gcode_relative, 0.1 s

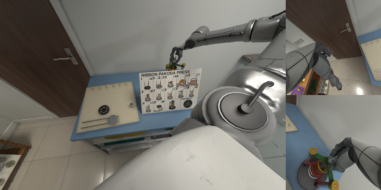R 538 -652 232, -1 0 -100, 100 -4 -1, 25, tips 15 31 135, 26 72 136, 7 73 135, -11 43 71. L 583 313 465, 0 0 -100, -100 0 0, 104, tips 9 10 133, 25 -112 135, 7 -113 135, -11 -113 131. Base. Head -35 50. Camera 117 -45 641, 52 -37 -77, -57 -82 0

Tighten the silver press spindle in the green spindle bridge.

T1 G91 G1 X0.0 Y0.0 Z0.0 A-0.1 B0.0 C6.7 S8.5
T1 M100 (thumb) 0.6 4.0 -0.9
T1 M100 (index) -0.5 -2.5 -0.5
T1 M100 (middle) 0.0 -2.4 -0.9
T1 M100 (ring) 0.0 0.0 -1.5
